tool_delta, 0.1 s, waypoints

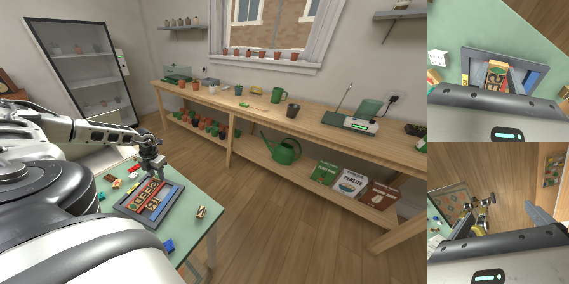R 439 133 -101, 0 100 0, 77 0 -64, 110. L -253 503 428, 0 100 -1, 92 0 -39, 41. Base. Head 40 36. Camera 1373, 0 59 81, 100 0 0

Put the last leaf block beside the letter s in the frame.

R499501500 L493500503500501501460 B500500500 E499500
